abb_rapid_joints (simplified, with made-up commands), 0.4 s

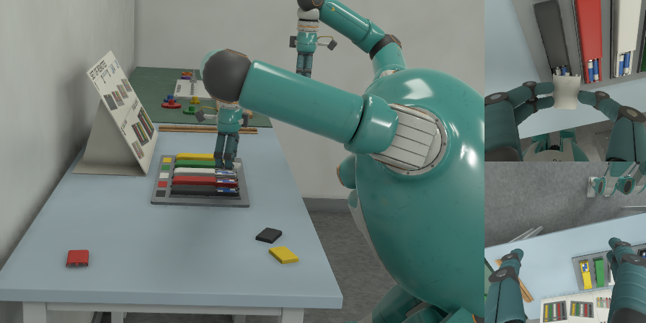R joints -40 94 104 121 -60 115 126, 283 -421 230, 0 0 -100, 0 100 0, 126, tips 0 -75 146, 12 74 147, -12 74 147. L joints 132 36 -85 98 -75 78 -5, 437 -71 84, 0 -7 -100, -8 -99 7, 31, tips 0 26 130, 12 -23 131, -12 -23 131. Torso joints 357. Base. Camera 255 1369 537, 10 -95 -29, -99 -12 6
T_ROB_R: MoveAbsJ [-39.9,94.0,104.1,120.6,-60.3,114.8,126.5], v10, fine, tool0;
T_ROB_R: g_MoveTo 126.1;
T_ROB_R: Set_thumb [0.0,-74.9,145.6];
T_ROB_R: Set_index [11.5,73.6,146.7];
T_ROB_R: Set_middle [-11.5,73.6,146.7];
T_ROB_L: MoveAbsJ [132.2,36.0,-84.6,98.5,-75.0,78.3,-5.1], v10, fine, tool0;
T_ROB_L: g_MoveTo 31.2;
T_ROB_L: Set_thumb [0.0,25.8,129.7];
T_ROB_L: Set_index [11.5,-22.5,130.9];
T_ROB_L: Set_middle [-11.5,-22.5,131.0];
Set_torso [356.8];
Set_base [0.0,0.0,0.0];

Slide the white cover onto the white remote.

T_ROB_R: MoveAbsJ [-40.0,93.9,103.9,120.7,-60.3,114.7,126.4], v10, fine, tool0;
T_ROB_L: MoveAbsJ [134.1,17.3,-85.1,76.1,-75.3,77.6,3.4], v300, fine, tool0;
T_ROB_L: g_MoveTo 16.7;
T_ROB_L: Set_thumb [0.0,21.3,128.0];
T_ROB_L: Set_index [11.5,-19.2,129.8];
T_ROB_L: Set_middle [-11.5,-19.2,129.9];
Set_torso [357.7];
Set_base [0.1,-0.2,0.0];
